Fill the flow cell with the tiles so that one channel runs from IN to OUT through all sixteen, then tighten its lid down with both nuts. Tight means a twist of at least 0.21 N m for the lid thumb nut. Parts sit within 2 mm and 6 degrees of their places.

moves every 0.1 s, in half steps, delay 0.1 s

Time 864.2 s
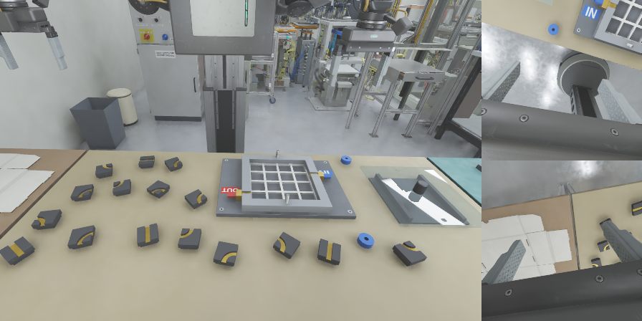C535 R373538408500600500600500506110e349444460 L575544406500600500400500494110e618459448

hold
B502500506
B507500520
L502500499 B514500538
R506500493 L505502498 B520501553
B523501563
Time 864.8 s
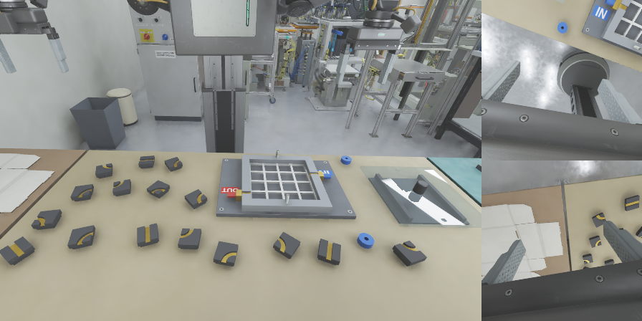C535 R387538389500600500598500518110e355444443 L588543412500600500402500482110e624459456

L505504498 B524501564
B522501557
B517501545
B510500527
R493500505 L495496502
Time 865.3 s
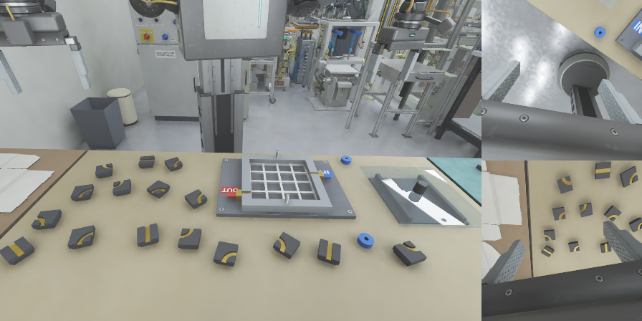C535 R410538366500600500594500533110e372444411 L605544421500600500406500467110e635459473

R493500505 L494496501
L496498500
hold
hold
hold
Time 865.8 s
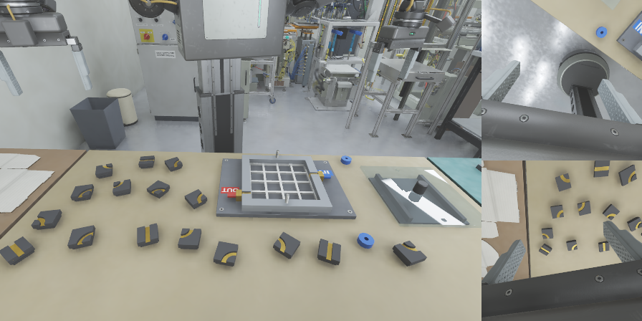C535 R409538367500600500594500533110e372444411 L605544421500600500406500467110e634459472

hold
hold
hold
R498500501
R496500502
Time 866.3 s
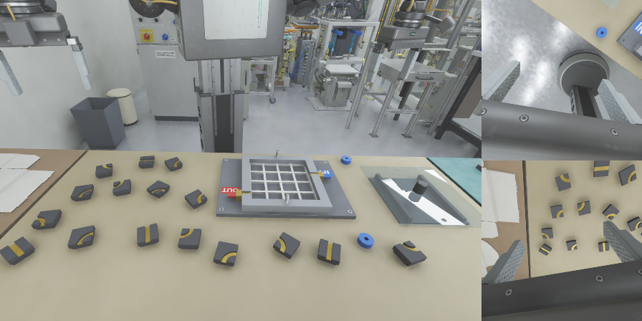C535 R409538367500600500594500533110e372444411 L605544421500600500406500467110e634459472

R488502503499502498500
R481502506
R475504509498502496500e477508521
R470508511498502495500e472510525
R467512514498504495500e465518529
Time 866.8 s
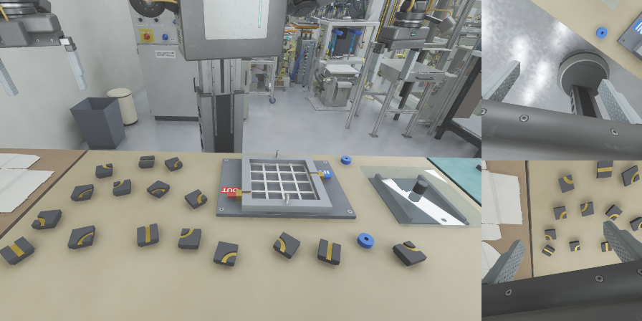C535 R404539369503600499595498532110e367446415 L605544421500600500406500467110e634459472

R466516517499504494500e459524531
R468520521499504492500e458532534
R469526524500502489500e455538537
R473532527500500489500e453546536
R480538529501498487500e455552533
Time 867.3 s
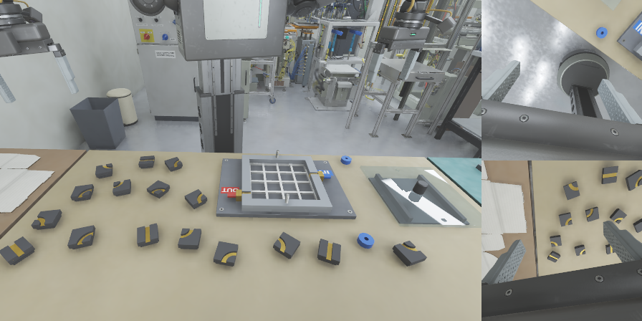C535 R396545374511599498595490529110e355455424 L605544421500600500406500467110e634459472

R491546530500496485500
R503554531502494484500
R516558532501492482500e463578521
R529560531500488480500e466588517
R545560528500482480500e474592505
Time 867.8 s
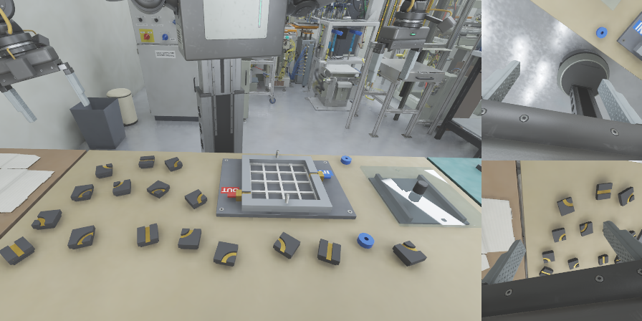C535 R398559382527596499590475535110e345474431 L605544421500600500406500467110e634459472

R558560527500478480500e484592494
R574556524500474480500e492592482
R587552523500470480500e505590467
R596546524498466481500e514588461
R602538523494462481500e522584451
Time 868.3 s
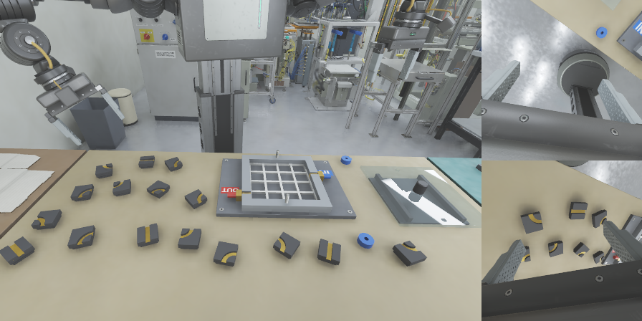C535 R417573389542590508573461556110e345497425 L605544421500600500406500467110e634459472

R603530520491458484500e533568442
R603520520490454487500e541550434
R601514521489452490500e550536426
R595510522488450492500e558528422
R583504520487450495500e562514423
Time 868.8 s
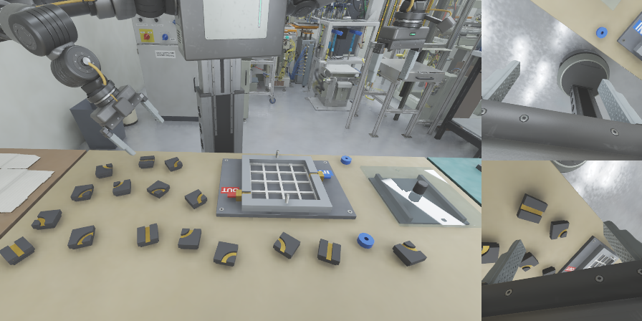C535 R444578394547586519539461583110e356511407 L605544421500600500406500467110e634459472

R574500520483448496500e568500422
R563498518480448500500e568488426
R550496515480450504500e570476430
R537494510479452507500e569466437
R527494506480454509500e567456444
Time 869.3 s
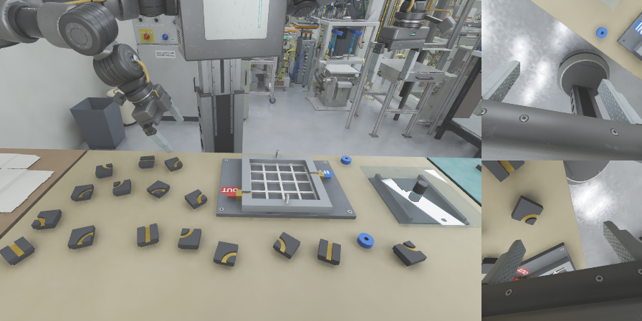C535 R459578398536591523497476597110e374507389 L605544421500600500406500467110e634459472

R517494499479456511500e569446448
R508492494480460513500e567440458
R500490489480464513500e557440466
R494488485480466513500e557438475
R487490486482470514500e550442480
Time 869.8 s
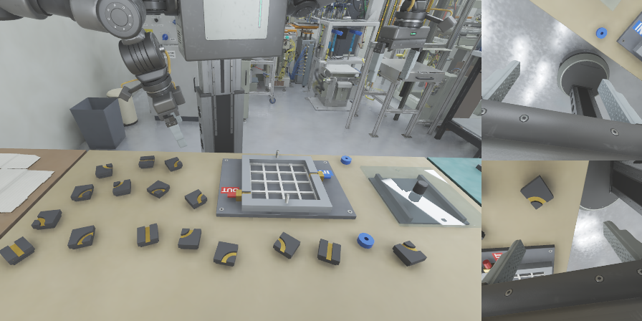C535 R460576396518597515465492593110e390492378 L605544421500600500406500467110e634459472

R486488482482474514500e546442484
R485488480484478514500e539448489
R485488480486480513500e539452494
R486488482488484512500e531458495
R485488485490488511500e525466498
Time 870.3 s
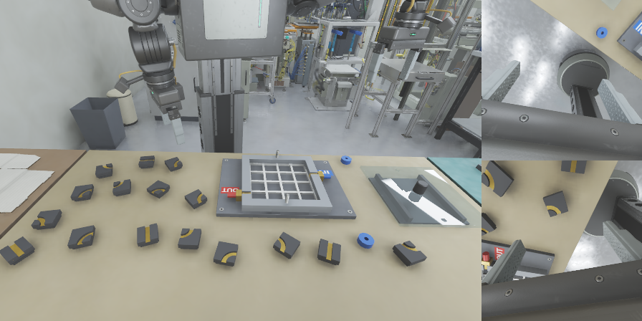C535 R456573391505600504447499585110e399479376 L605544421500600500406500467110e634459472

R488490488492490508500e520474500
R492494491495492504500e512482501
R496498495497496503500
hold
hold
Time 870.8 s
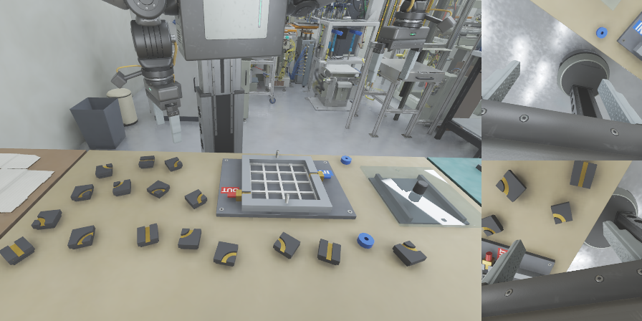C535 R455572389500600500443500582110e403475375 L605544421500600500406500467110e634459472

R498510501500500500460
R498522501500500500460
R497544499500500500460
R497562499500500500460
R496566502500500500461
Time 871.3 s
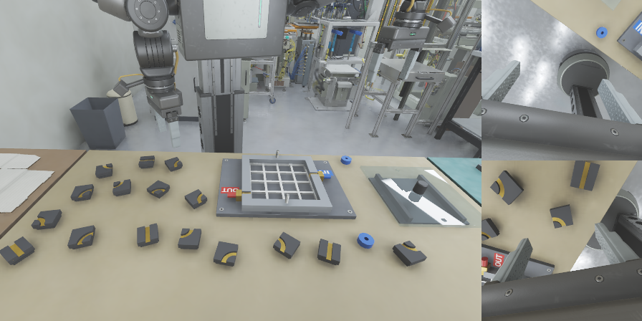C535 R454580389500600500443500582074e403482374 L605544421500600500406500467110e634459472

R498560501
R498544501
R500528500
R501514502
hold
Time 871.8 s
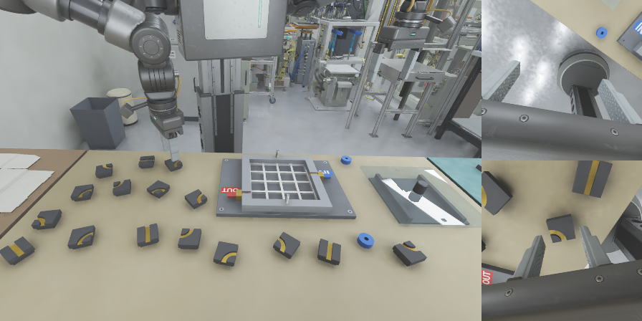C535 R454590389500600500443500582050e404491373 L605544421500600500406500467110e634459472

hold
hold
R500510500
R500522500e505510498
R500526500
R500524500
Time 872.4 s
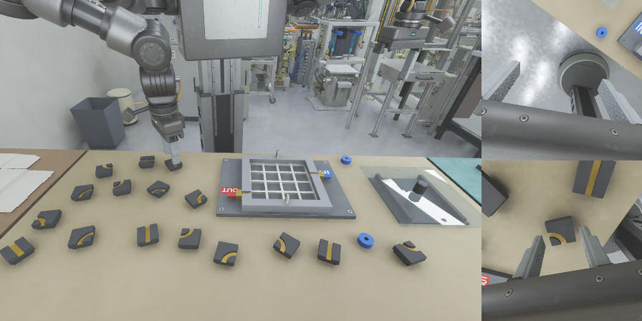C535 R454594389500600500443500582050e405493372 L605544421500600500406500467110e634459472

R500518500
R500512500499500498478
hold
hold
hold
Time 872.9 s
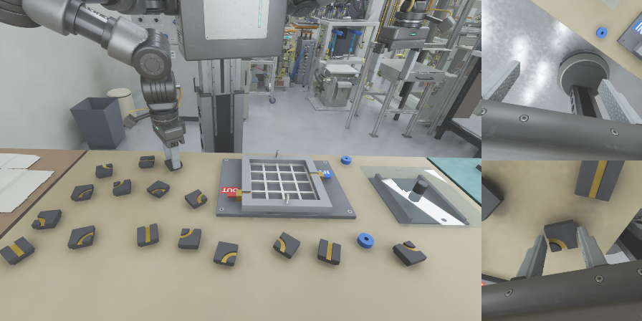C535 R454597389501600500443500582038e405495372 L605544421500600500406500467110e634459472

hold
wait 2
R500490500
R500480500
R500462500500496500500
R504446500500488500500
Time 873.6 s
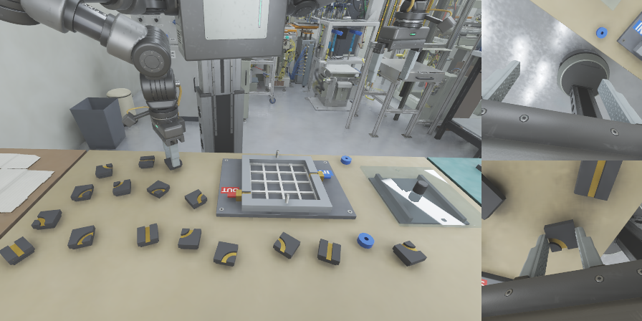C535 R454593389501600500442501581038e404492372 L605544421500600500406500467110e634459472

R523432497500480500500
R545430493501472502500
R582446488501468502500e582448488
R610470482501468502500
R627490481500468500500
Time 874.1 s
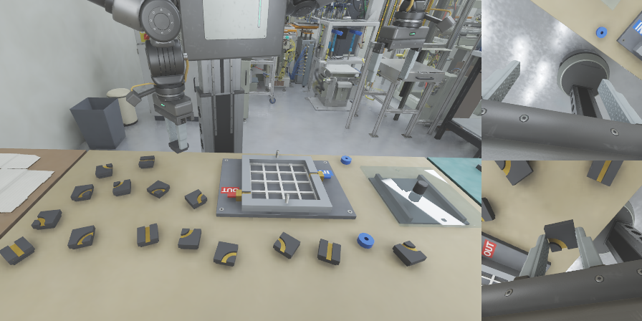C535 R466579388500600500426500567038e419480371 L605543421500600500406500467110e634459472

R629496481499468498500
R627500481499468498500e619500502
R627500481499470498500e616496510
R627500481499470498500
R631498480499468498500
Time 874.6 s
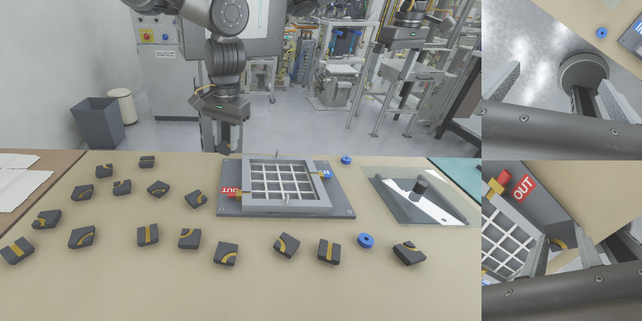C535 R499578382500600500410500544038e450480372 L605544421500600500406500467110e634459472

R628500479500468500500
R626500479500468500500
R616500482499468498500
R606504484497468499500
R586512486497472499500
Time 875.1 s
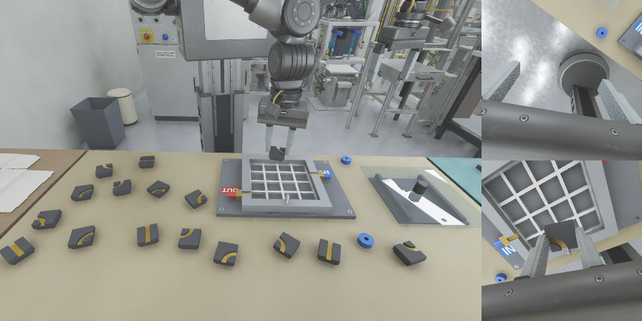C535 R534579377500600501401499513038e479483382 L605544421500600500406500467110e634459472

R563518490499478498500
R537520490499484498500
R516520493499490498500
R504514498
hold
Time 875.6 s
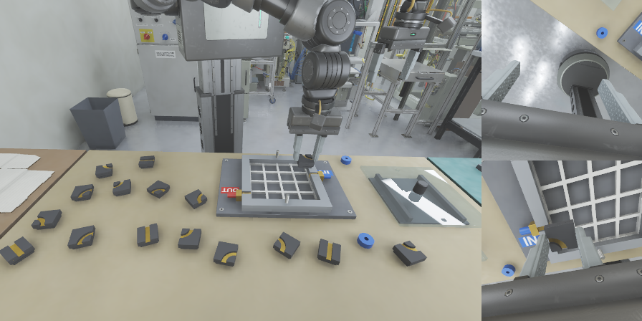C535 R544583375500600501400500500038e489487388 L605544421500600500406500467110e634459472

hold
hold
R500512500
R500526500498500501500
R500534500
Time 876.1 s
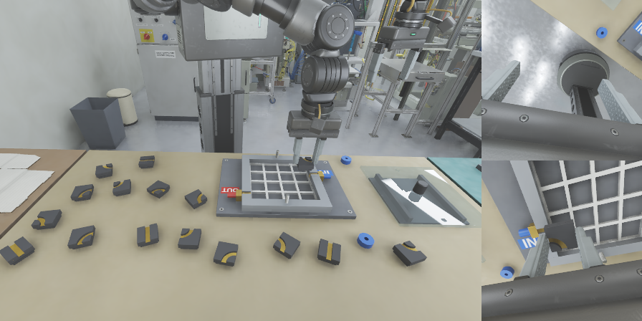C535 R544586376500600500400500500038e489489389 L605544421500600500406500467110e634459472

R500532500
R500528500
R500520500
R500512500
R499506498
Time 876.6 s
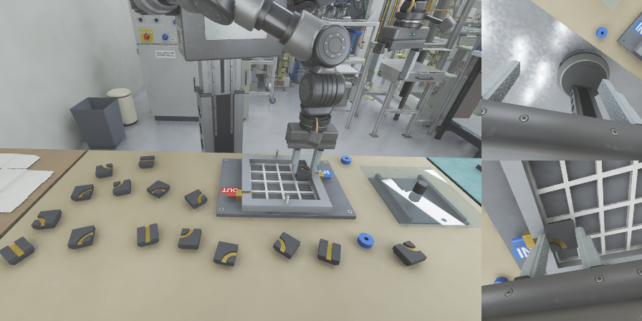C535 R544592375500600500400500500038e490494389 L605544421500600500406500467110e634459472

hold
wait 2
R498500501500500500510
R498500501500500500507
hold
hold
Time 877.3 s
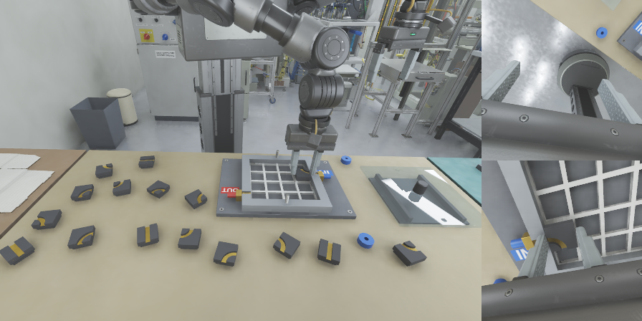C535 R544593375500600500400500500045e490494389 L605544421500600500406500467110e634459472

R500494500
R500484500
R498466501500500500504
R494448501500498500500
R471446498500494500500
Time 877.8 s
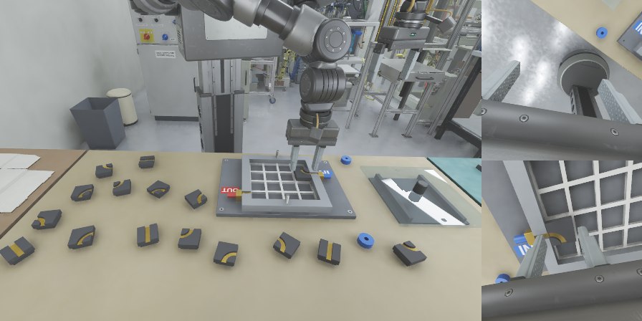C535 R543585375500600499400500499049e489490388 L605544421500600500406500467110e634459472

R431458493500492500500
R394474488500490500500
R371488485502490499500
R362498484503490501500
R358502486501488502500
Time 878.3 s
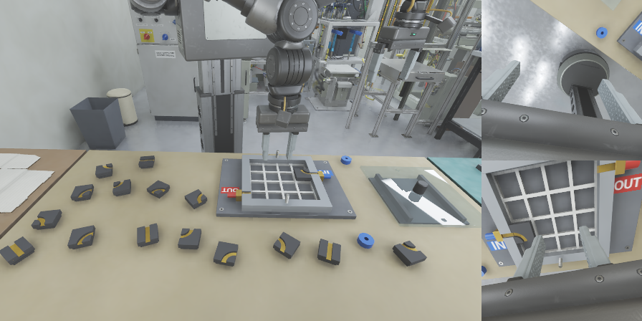C535 R517580372500600500400500491049e463481375 L605544421500600500406500467110e634459472

R363500486501488502500
R361500487501490502500
R361500487502490499500
R358500486502488499500e372488497
R360500485501488502500
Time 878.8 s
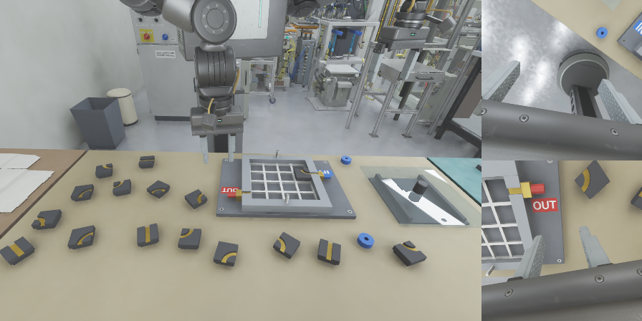C535 R482580369501600500402501481049e429478370 L605544421500600500406500467110e634459472

R361500487501490502500
R364500488500490500500e362514523
R363500486500490500500e360522533
R365504485501490502500e367532541
R374510486501490502500e387530545
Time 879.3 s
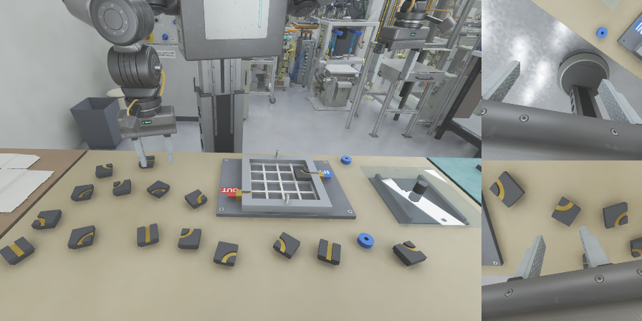C535 R446580365501600500404501472049e394481377 L605544421500600500406500467110e634459472

R395522489501490502500
R427536493498490501500
R458544494e469538514
R481538497500496500500e483536505
R493524499e498524501
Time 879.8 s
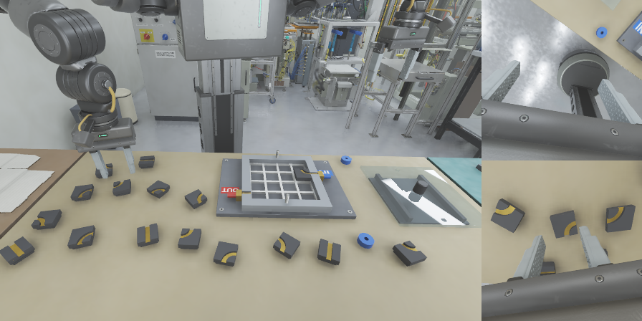C535 R429589363500600500406500465049e380490384 L605544421500600500406500467110e635459472

R498512501e500510500
Re498504501
hold
hold
R499512498
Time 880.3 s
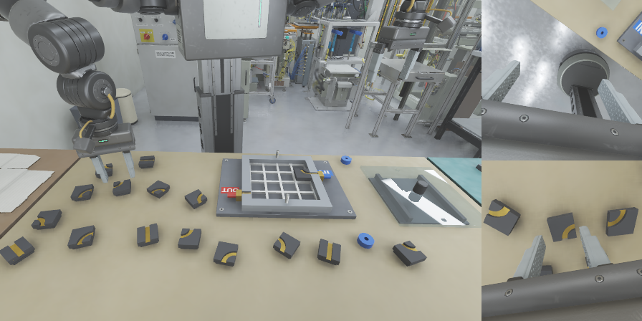C535 R428590363500600500406500465049e379491384 L605544421500600500406500467110e634459472

R499522498
R499528498
R499524498
R500518500
R500512500498502501478
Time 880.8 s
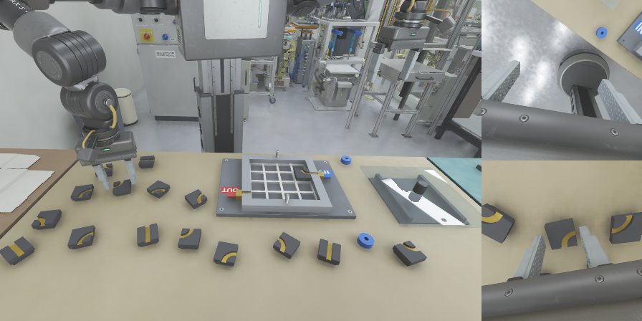C535 R428596363500600500406500465049e381494383 L605544421500600500406500467110e634459472

hold
hold
hold
R500498500
R500488500
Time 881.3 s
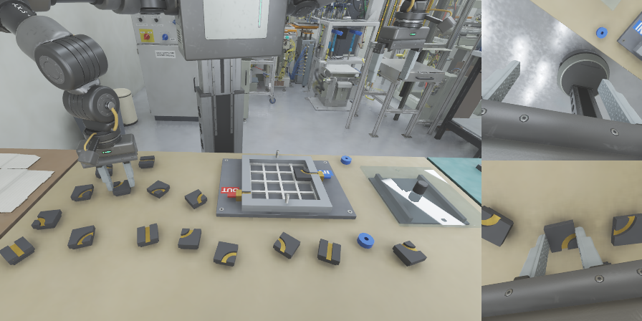C535 R428597363500600500406500466038e381495383 L605544421500600500406500467110e634459472

R501476502500498500500
R503454501500494500500
R510436502500486500500
R534428507501476502500
R565430513503468501500
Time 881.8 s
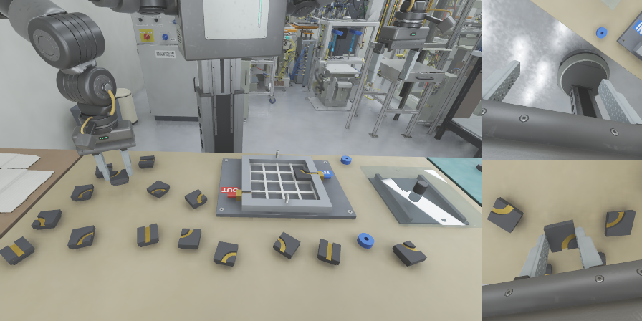C535 R431584364500600499410500457038e381488384 L605544421500600500406500467110e634459472

R600454519503466501500e581466460
R626478523500464500500e612474451
R638496527500464500500
R639500528500464500500
R639500528502464499500
